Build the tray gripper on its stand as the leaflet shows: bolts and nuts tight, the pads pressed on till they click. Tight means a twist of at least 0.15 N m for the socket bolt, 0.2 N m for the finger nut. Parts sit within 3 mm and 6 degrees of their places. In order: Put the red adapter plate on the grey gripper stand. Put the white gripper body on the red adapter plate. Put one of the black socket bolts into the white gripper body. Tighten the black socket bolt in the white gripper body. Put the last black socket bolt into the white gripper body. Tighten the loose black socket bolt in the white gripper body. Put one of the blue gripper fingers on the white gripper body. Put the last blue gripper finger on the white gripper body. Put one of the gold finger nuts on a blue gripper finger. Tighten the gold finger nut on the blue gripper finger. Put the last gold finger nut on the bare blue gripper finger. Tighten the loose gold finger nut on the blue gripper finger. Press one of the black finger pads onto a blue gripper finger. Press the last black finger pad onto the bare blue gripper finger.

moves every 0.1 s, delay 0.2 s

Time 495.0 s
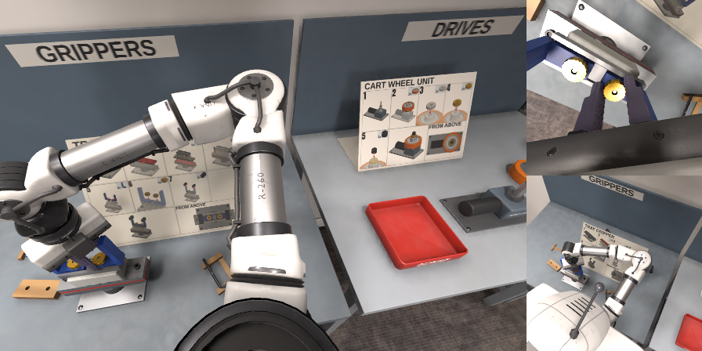C547 R416621303499600501559499581024e500550334

R503500499499467499500
R500500500499459499500
R500500500500457500500
R500500499500456500500
R500500500500456500500
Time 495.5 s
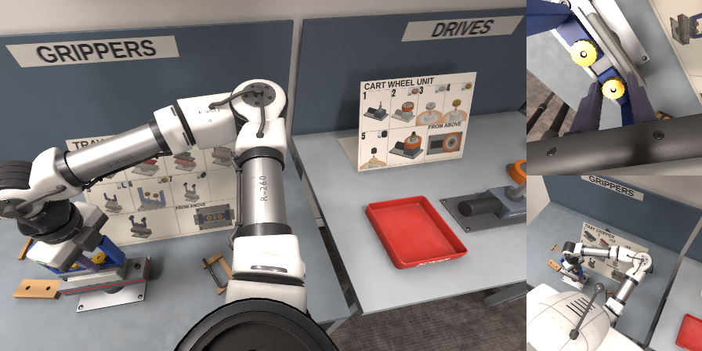C547 R416621303500600500508500600030e500555335

R499500500500457500500
R500500500500457500500
R500500500500457499500
R500500500500460499470
R500501500500474500500
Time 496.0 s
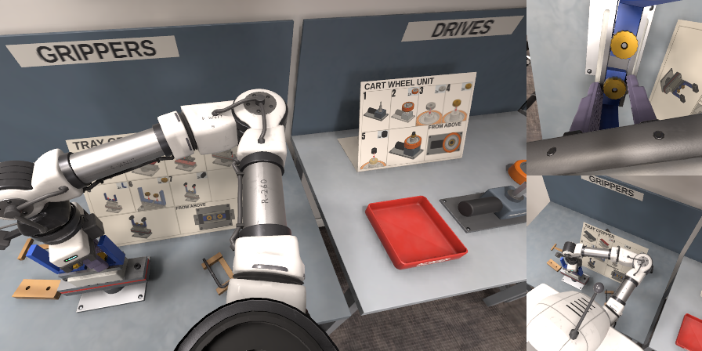C547 R416621303500600500428500570030e500559336

hold
hold
hold
hold
hold
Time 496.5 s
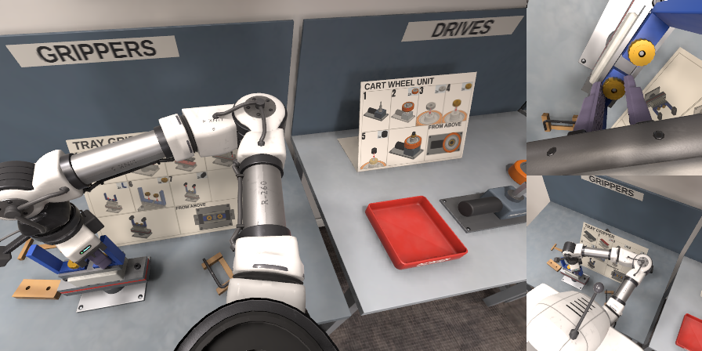C547 R416621303500600501418499558024e500561337

hold
R501499499500506500500
R501499499500511500500
R501499499500514500500
R501499499500514500500
R501499499500515500500
R501499499500514500500
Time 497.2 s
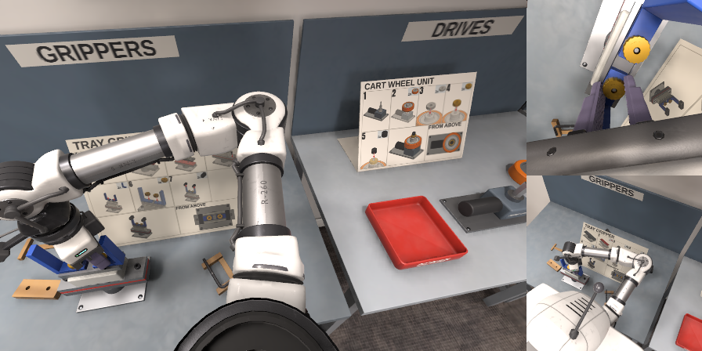C547 R416621303500600501431499572024e500560336

R501499499500511500500
R501499499499508500500
R501499499499507500500
R501500499500506500500
R501500500500506499500
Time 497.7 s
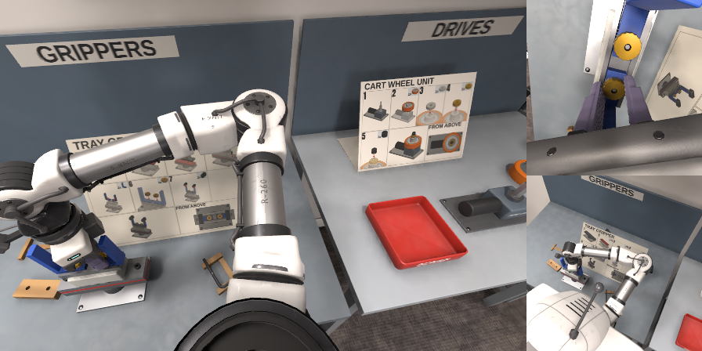C547 R416621303499600500442499582024e500559336

R501500500500506499500
R500500500500506500500
R500500500500499500500
hold
hold
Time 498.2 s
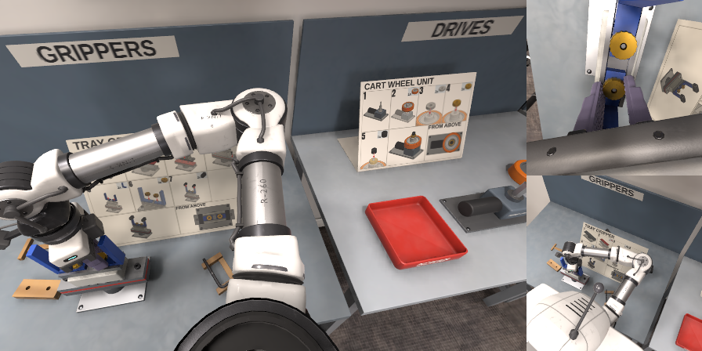C547 R416621303500600500446500584024e500558336

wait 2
R500500500500501500500
R500500500500502500500
R500500500500504500500
R500501500500505500500
R500500500500505500500
R500500500500504500500
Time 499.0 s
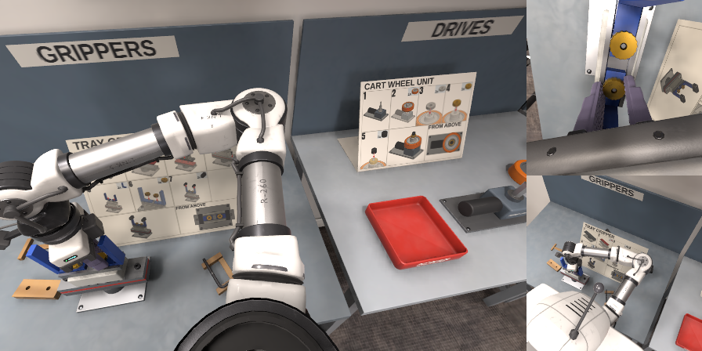C547 R416621303500600500448500585024e500558336

R500500500500503500500
hold
hold
hold
hold
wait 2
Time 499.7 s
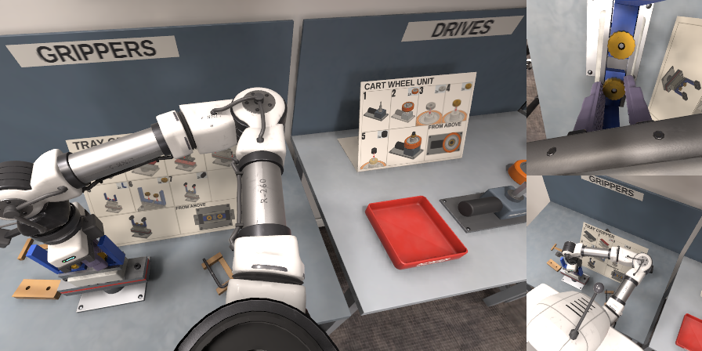C547 R416621303500600500450500587024e500558336

R500500500500501500515
R500500500500501500507
hold
hold
hold
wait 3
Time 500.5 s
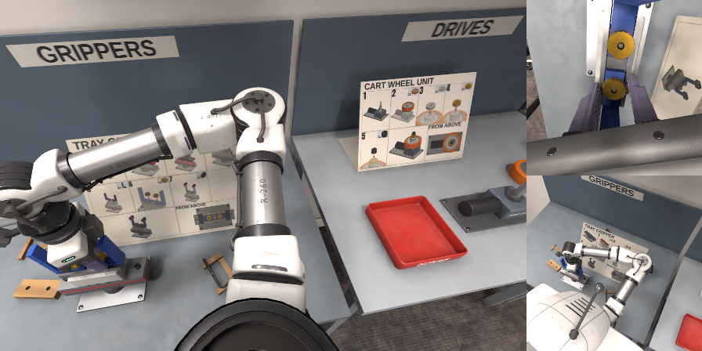C547 R416621303500600500451500587031e500558336

R500499500
R500495500
R500490500
R500484501
R500479501500500500504
R500475500
R500474499500500500509
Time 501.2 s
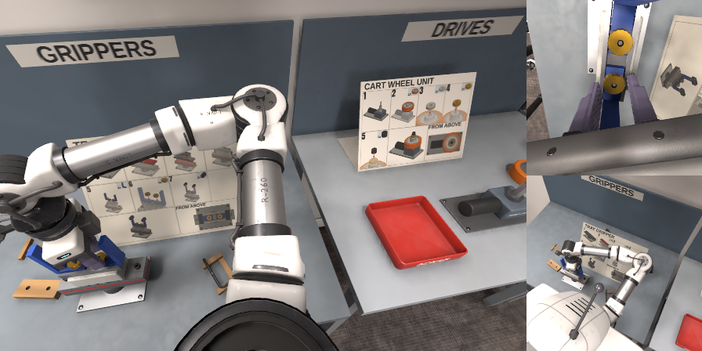C547 R416616303500600500451500587031e500555335

R499473499500498500500
R500474500500495500500
R500475500500491500500
R501478501500489500500
R501481500500488500500
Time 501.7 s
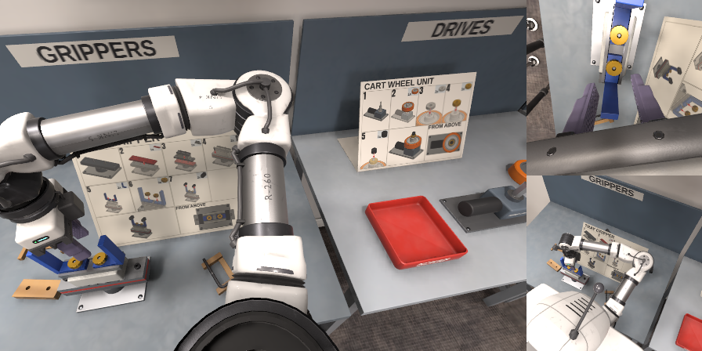C547 R416602303500600500447499585040e501549334

R501485501500489500500
R500490501500492500500
R500495500499495500500
hold
R500500500
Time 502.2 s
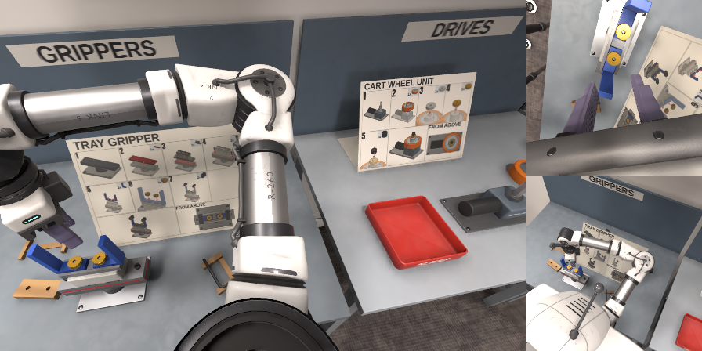C547 R416594303499600500432499574040e501548333

hold
hold
R505500501501499500500
R512500503501498500500
R521500505500495500500
R529500507500493500500
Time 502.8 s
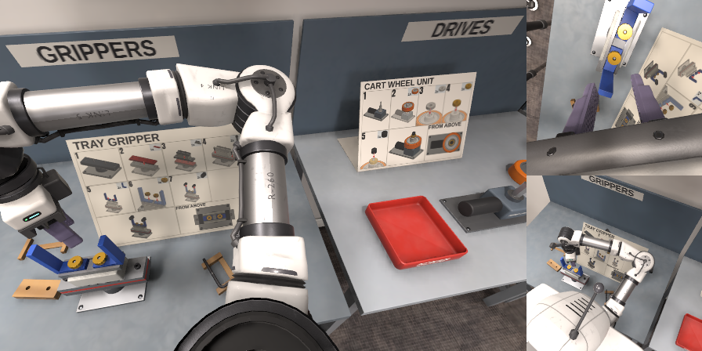C547 R418594303499600500431499572040e503548333

R535501509500492499500
R539501510500491499500
R541502510500490500500e547504491
R541502511500490500500e547498486
R540502510500491499500
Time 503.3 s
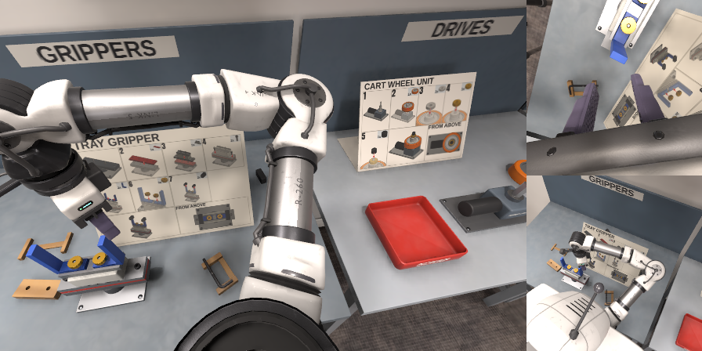C547 R435594307499600500421499562040e523552332

R540502509500491499500e543504483
R540502509500490499500e545499478
R541501510500490499500e544502476
R541502511500491500500e544500471
R540504512500491500500e542501469
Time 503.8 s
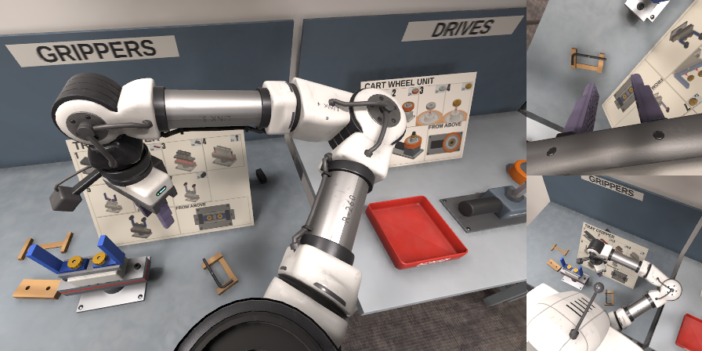C547 R456595313500600501411500546040e547553321

R538506514500491499500e537498468
R535508516500490499500e530503472
R533511518500490499500e527513477
R532514519500491500500e524511476
R532515521500491500500e523504473
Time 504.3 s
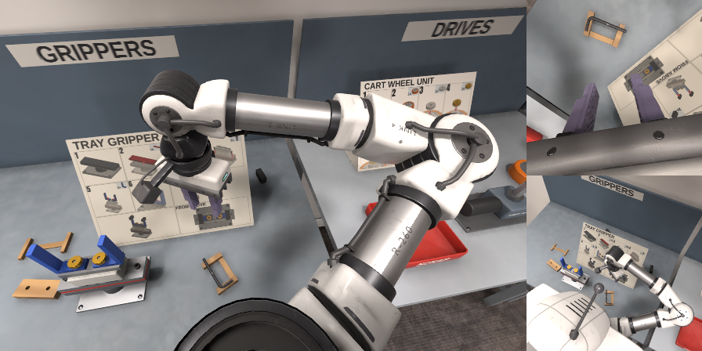C547 R477598320500600501405500530040e566556306

R533514522500490499500e519507477
R532515522500490499500e516516482
R531516523500490500500e514519484
R532515522500490500500
R533514521501491500500
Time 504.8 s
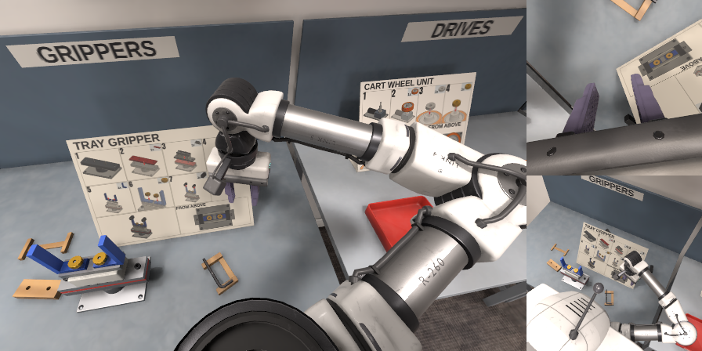C547 R494606331500600500401500513040e576563294

R533514521501491500500
R532514522500490499500
R531514523500490499500
R528515524501491499500
R521516526501491500500
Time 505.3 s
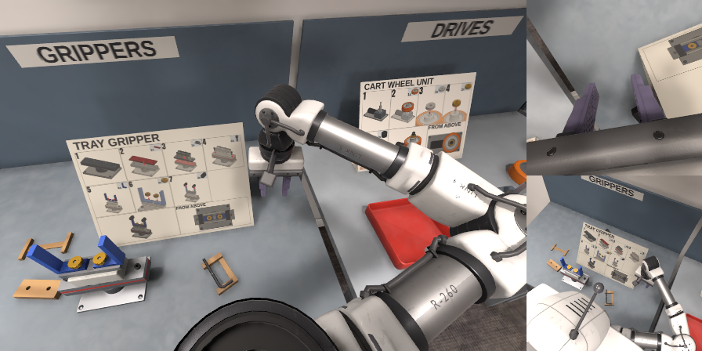C547 R511614343500600500400500494040e581571287

R513517528500491500500
R504519531500491500500
R497520533500492499500
R494520534501492499500
R493520536501492500500
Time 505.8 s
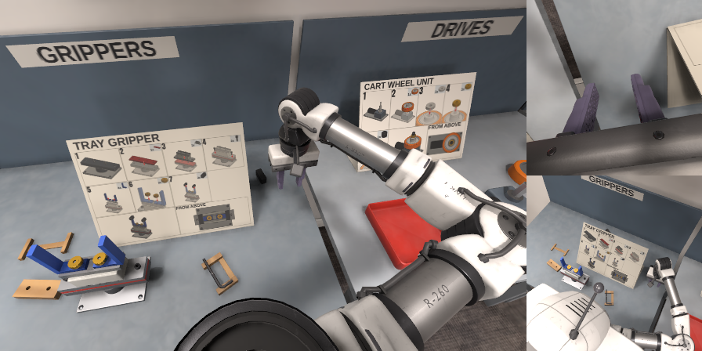C547 R519624357500600500402500478040e578576292

R494519537501492500500
R493518537501492500500
R491518533501493500500
R488517527500495500500
R484514521500497500500
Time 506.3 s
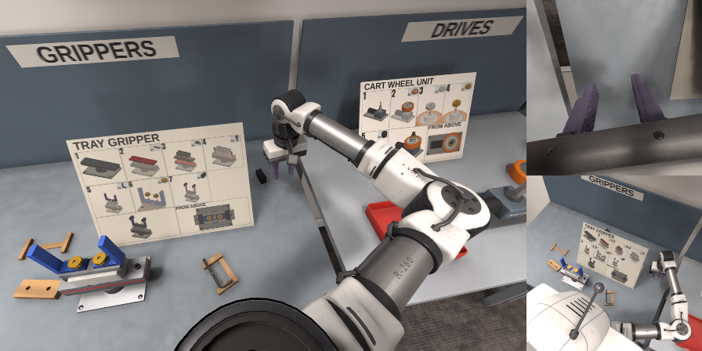C547 R516635378500600500407500463040e569579305

R482512515501498500500
R481509511
R480507509e486506513
R481507508e487507511
R484506507
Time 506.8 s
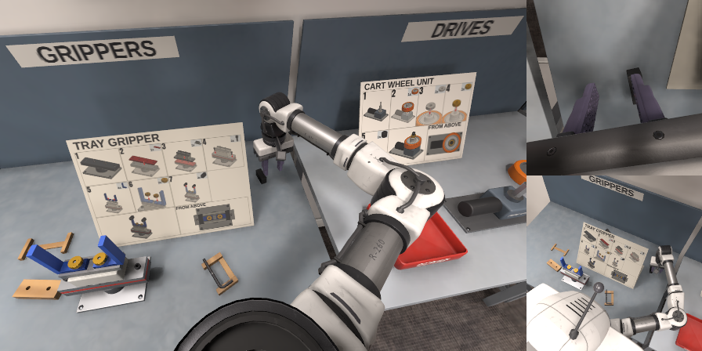C547 R506641386500600500409500459040e561582314

R489504505
R493503502
R496501501
hold
R500500500
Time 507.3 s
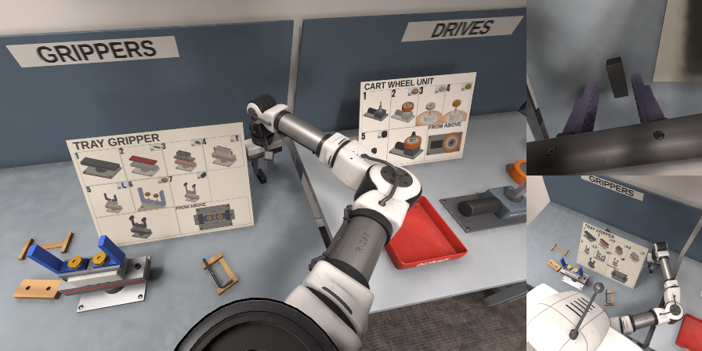C547 R501643388500600501409500459040e557584317

hold
R500500500500500500495
R500502500
R500504500500500500492
R500505501
R500506501
R499506501499500500500
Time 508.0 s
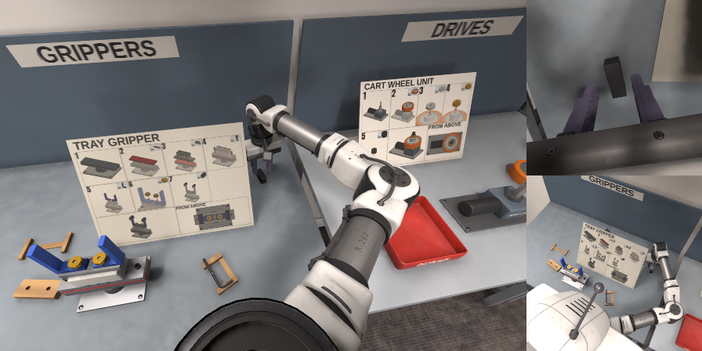C547 R501644389500600501409500460032e557584317

R499506501
R500506500
R500506500
R500506500
R500506501
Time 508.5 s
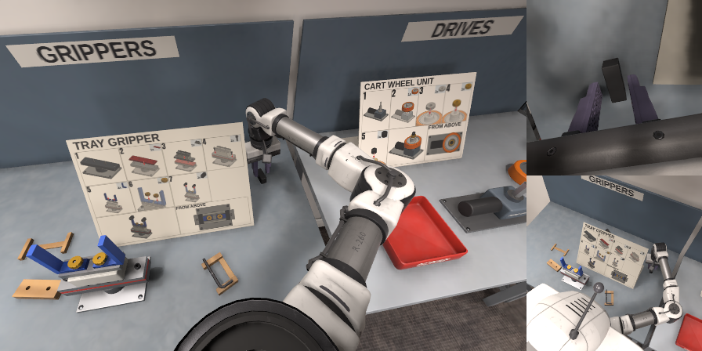C547 R501648389500600500409500459032e556586318

R500506501
R500505500
R500505499
R500506499
R499506500
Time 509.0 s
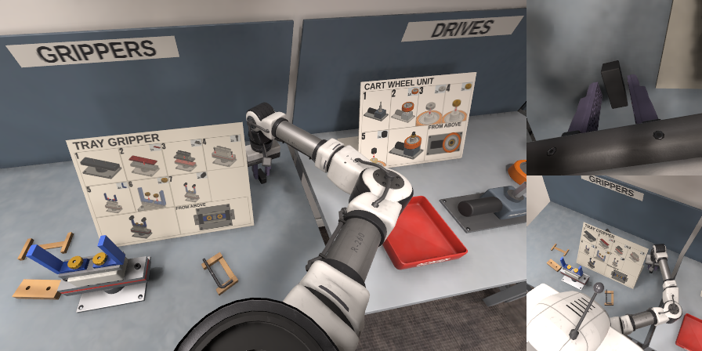C547 R501650389500600500409500460032e556587318

R499506500
R499505500
R500503500
hold
hold
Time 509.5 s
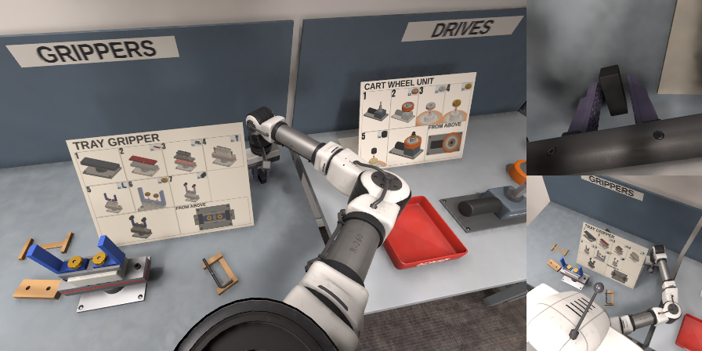C547 R500653389500600500409500460032e555588318

R500500500500499500468
hold
R500500500500500500500
hold
hold
hold
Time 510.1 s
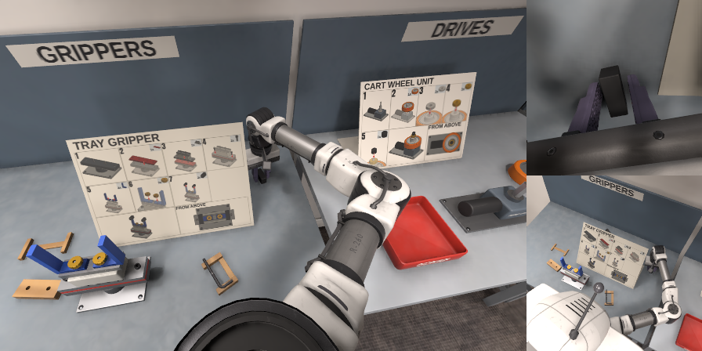C547 R500653389500600500409500459025e555588318

hold
hold
R500496500
R500492499
R502487499
R505484497
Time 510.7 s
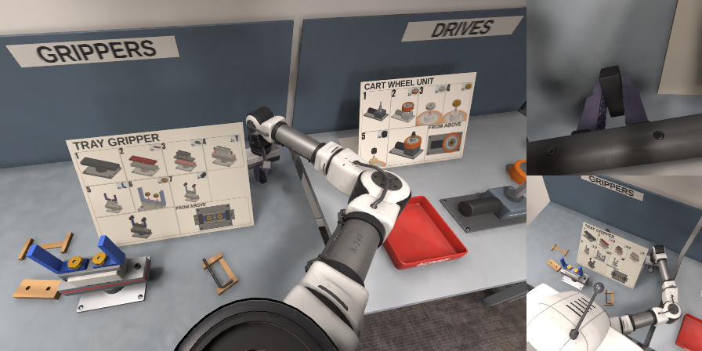C547 R500651389500600500409500459019e556587318

R512481495
R519480492
R524480487
R526480482500501500500
R524480477500503500500e523495477
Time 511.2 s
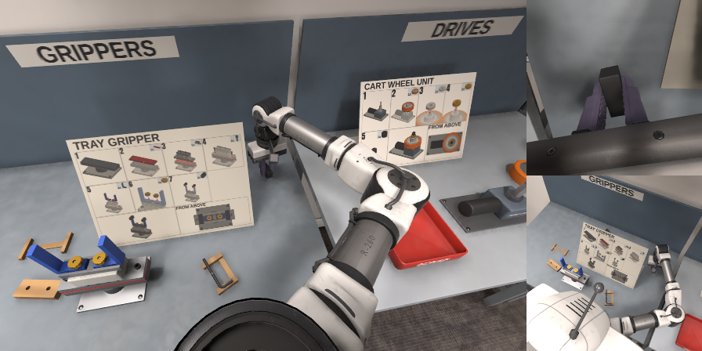C547 R509641384500600500409500459019e562582313

R518479473500505500500
R513480469499506500500
R509480466499506500500
R507480464499507500500
R507479464499507500500
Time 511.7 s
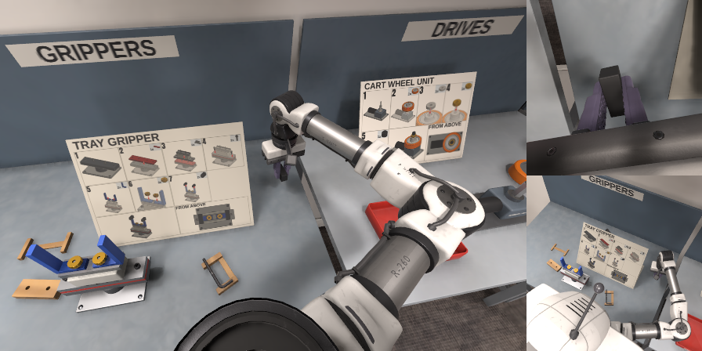C547 R517630368500600500405500468019e574578300

R507479465499507500500
R504479466500507500500
R498479468500506501500
R491480470499504501500
R482482474499503500500
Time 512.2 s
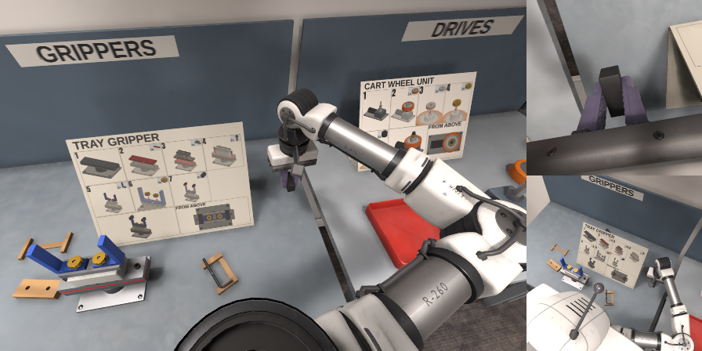C547 R518619350500600501402500480019e581573287

R475482477e497480503
R470482478e494471506
R469482478499501500500e494475508
R469483478e492481511
R468484478e490486514
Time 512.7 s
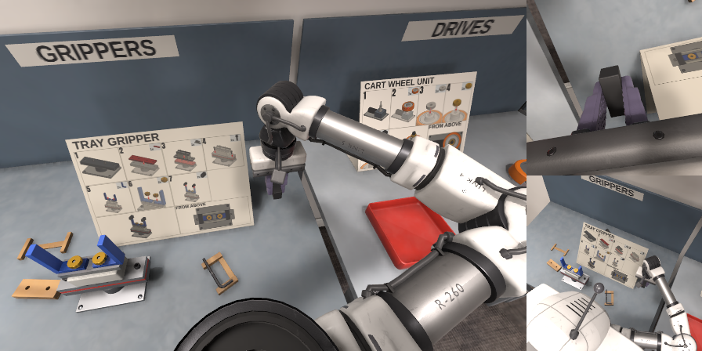C547 R506610339500600500402500482019e580562288

R469483478500501501500e488486514
R469481478
R469481478
R469483479
R469484479
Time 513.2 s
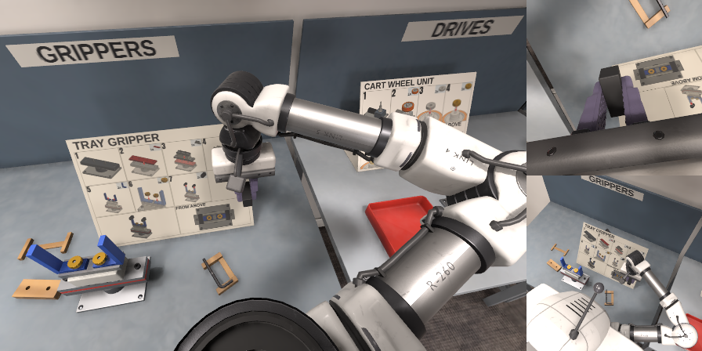C547 R489600327500600500401500483019e573554296

R468484480500501500500
R467486481e475488524
R465489483e472488525
R462493486
R461496488
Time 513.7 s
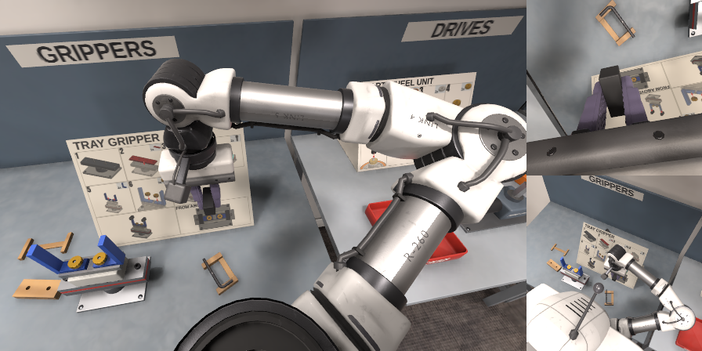C547 R472593317500600501401500484019e561545307

R460498489e462493526
R460499490e460497526
R459500490e457504528
R459500489e455505526
R459500489
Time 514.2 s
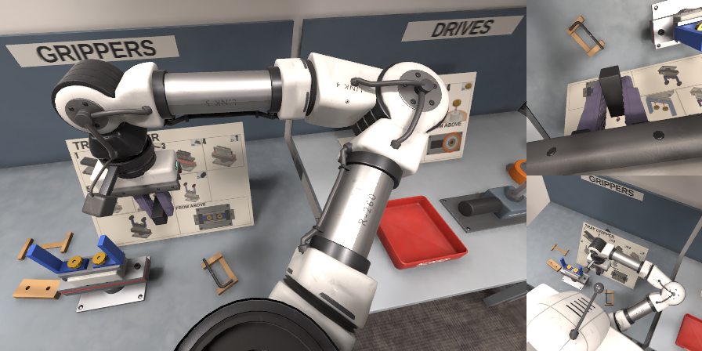C547 R450592311500600500401500484019e540541321

R460499490e456501517
R462500490e456509517
R466503491
R474506493
R482507495
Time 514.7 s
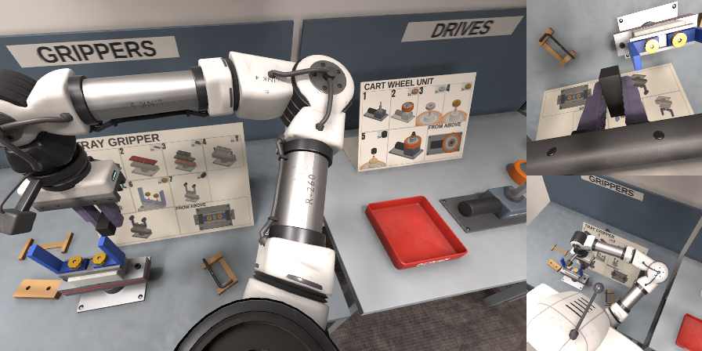C547 R430592306500600500401500484019e516543330

R491508497
R497507499
hold
hold
hold
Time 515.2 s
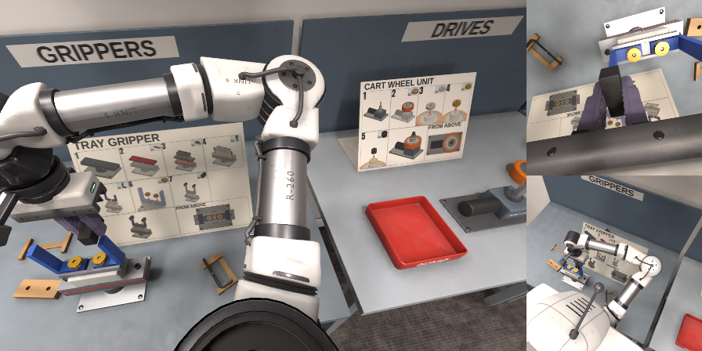C547 R425596304500600500401500484019e511544331

R500501500
R500504499
R500505499
R500505499
R500506499
R501506499
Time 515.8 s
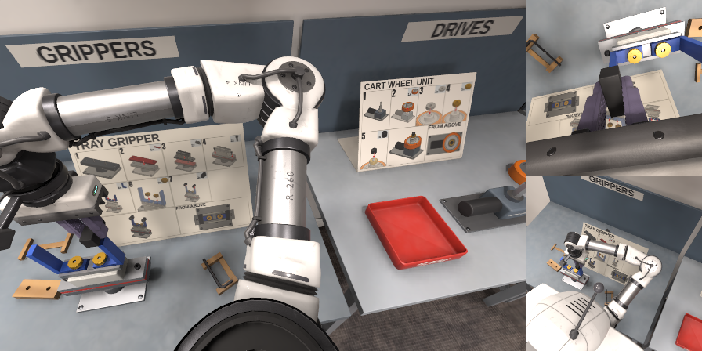C547 R425598304500600500401500484019e511544332

R501505499
R500504499
R500504500
R500504500
R500504500
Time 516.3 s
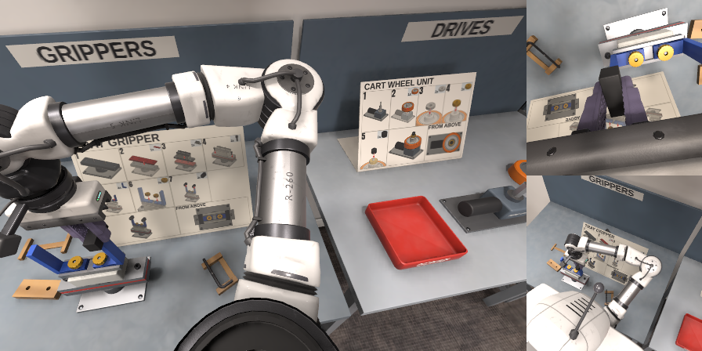C547 R425600304500600500401500484019e511545332

R500504500
R500504500
R499504500
R499504499
R500504499
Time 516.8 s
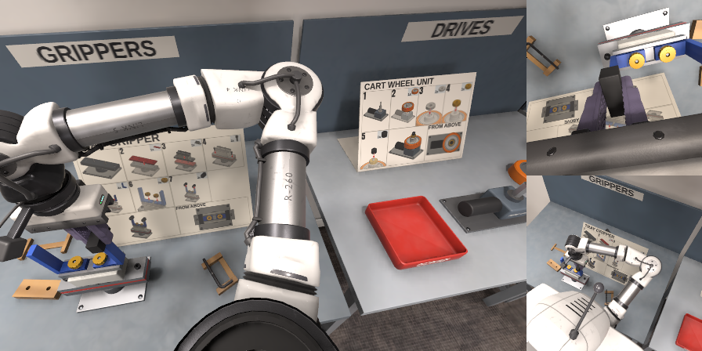C547 R425603304500600500401500484019e511546332

R500504500
R500505500
R500504500
R500503500
R500503500
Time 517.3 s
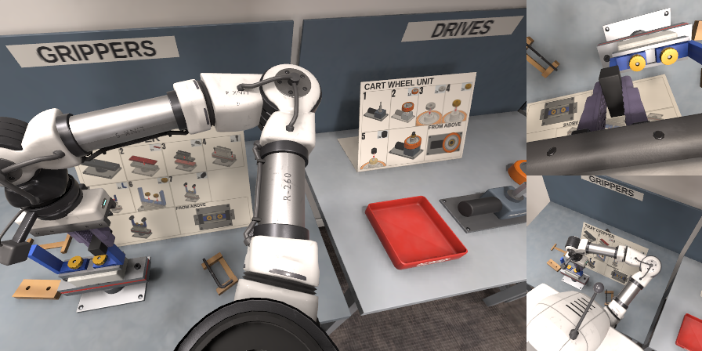C547 R425605304500600500401500484019e510547333

R500504500
R500503500
hold
R500499500
hold
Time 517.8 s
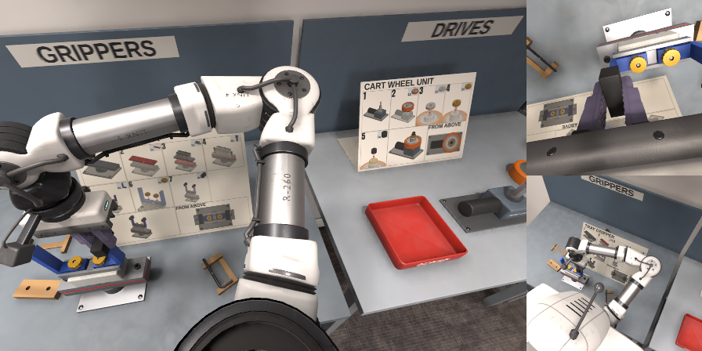C547 R425606304500600500401500484019e510548333

hold
hold
hold
hold
R500500500
R500501500
R500502500
R500503500
R500504500
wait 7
R500503500
R500502500
R500501500
R500500500
R500499500
hold
hold
hold
hold
hold
R500499500500500500515
hold
hold
hold
hold
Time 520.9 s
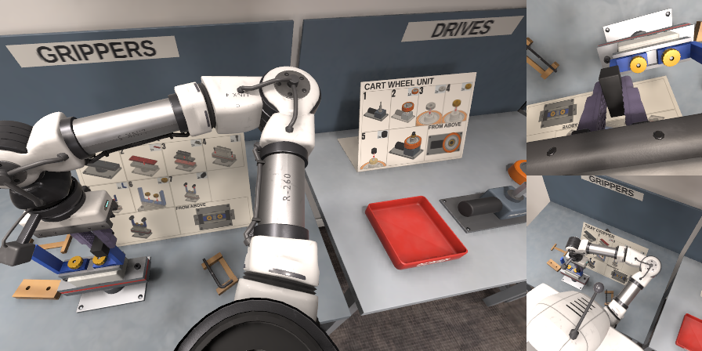C547 R425606304500600500401500484019e510548333

hold
R500499500500500500505
R500496500
R500492500500500500505
R500488500
